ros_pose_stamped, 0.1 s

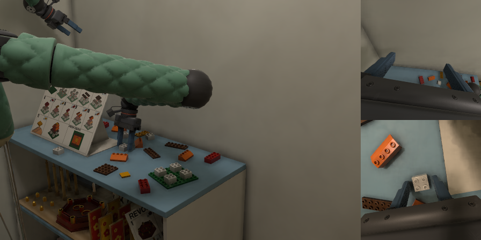R 620 -67 20, -24 -1 -97, -6 100 0, 50. L 705 380 440, 75 -18 -64, -8 -98 18, 110. Base. Camera -312 -1281 643, 68 66 -32, 69 -72 -1
right_pose: {position: {x: 0.6198, y: -0.0673, z: 0.0204}, orientation: {x: 0.027, y: -0.992, z: 0.003, w: 0.123}}
right_gripper: {position: 0.0504}
left_pose: {position: {x: 0.7049, y: 0.3797, z: 0.4398}, orientation: {x: 0.905, y: 0.001, z: 0.415, w: 0.099}}
left_gripper: {position: 0.1100}
base: {forward: 0.0000, left: 0.0000, turn_left: 0.000}

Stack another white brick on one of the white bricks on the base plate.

right_pose: {position: {x: 0.6196, y: -0.0670, z: 0.0200}, orientation: {x: 0.028, y: -0.992, z: 0.003, w: 0.123}}
right_gripper: {position: 0.0122}
left_pose: {position: {x: 0.7050, y: 0.3796, z: 0.4398}, orientation: {x: 0.905, y: 0.001, z: 0.415, w: 0.099}}
base: {forward: 0.0001, left: 0.0000, turn_left: 0.000}
